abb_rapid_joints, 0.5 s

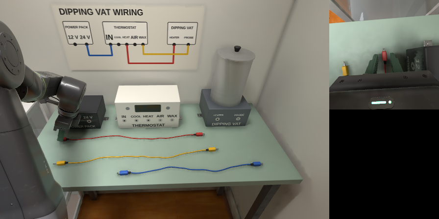R joints -43 25 92 28 59 -91, 363 328 34, -20 37 -91, 86 50 1, 30. Torso joints 283. Camera 43 -270 593, 71 35 -61, 45 -89 2
MoveAbsJ [-43.0,25.2,92.1,28.1,59.3,-91.3], vmax, fine, tool0;
g_MoveTo 30.2;
Set_torso [283.3];

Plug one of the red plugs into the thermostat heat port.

MoveAbsJ [-42.8,26.4,92.9,29.2,57.5,-92.9], vmax, fine, tool0;
